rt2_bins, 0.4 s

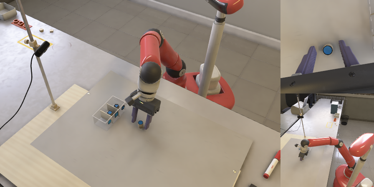R 369 497 43, 21 21 -96, 71 -71 0, 50. Camera 499 1145 897, -14 -68 -72, -98 20 0

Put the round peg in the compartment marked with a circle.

0 128 128 128 128 128 128 233
